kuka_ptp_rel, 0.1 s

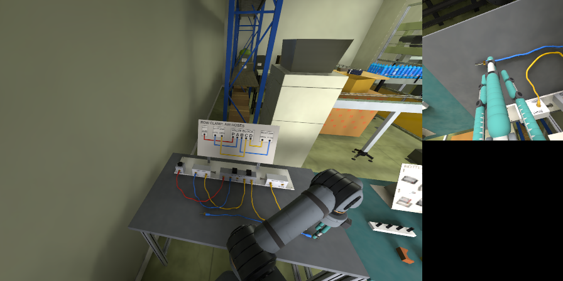R joints -40 97 56 80 -13 52 85, 426 -269 83, 0 1 -100, -42 91 1, 45. Torso joints 859. Base. Camera 27 183 860, 80 14 -58, 17 -99 0

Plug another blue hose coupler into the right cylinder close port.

PTP_REL {A1 0.07, A2 -0.06, A3 0.04, A4 -0.06, A5 -0.01, A6 0.04, A7 -0.03}
